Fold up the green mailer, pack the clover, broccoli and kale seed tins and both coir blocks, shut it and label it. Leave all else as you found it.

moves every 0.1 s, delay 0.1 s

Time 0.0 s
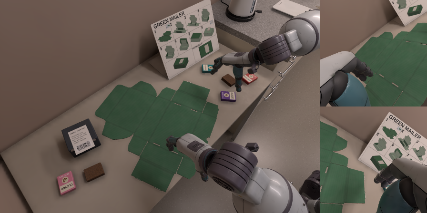C553 R578667412500600500438500578119t521487652i530630654m506630655e698606443 L527663315500600500562500422119t521513652i530370654m506370654e621676255

hold
L488503500500496500500
L470508501501489501500
L457511502501484502500
L454512503501483503500
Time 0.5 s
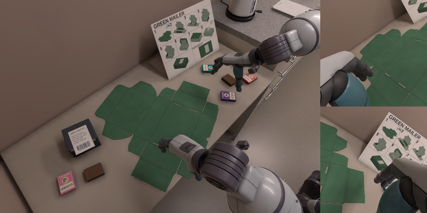C553 R578667412500600500438500578119t521487652i530630654m506630655e698606443 L519665315499600501570501429119t521514652i530370654m506370654e619676257

L453512503501483503500
L454511503501482503500
L466508502501486503500e492498520
L484504501
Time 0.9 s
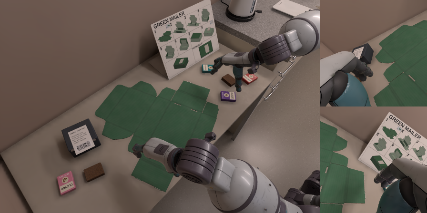C553 R578667412500600500438500578119t521487652i530630654m506630655e698606443 L500670317497600502586503448119t521514652i530370654m506370654e613674265

hold
hold
hold
B501498501
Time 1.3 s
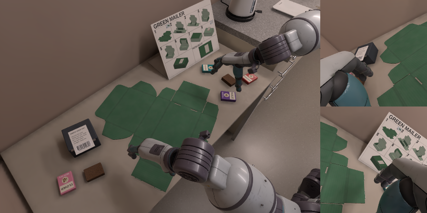C553 R578667412500600500438500578119t521487652i530630654m506630655e698606443 L498670317496600502587505451119t521514652i530370654m506370654e612674268

B504494503
B508488505
B512481507
B515475509
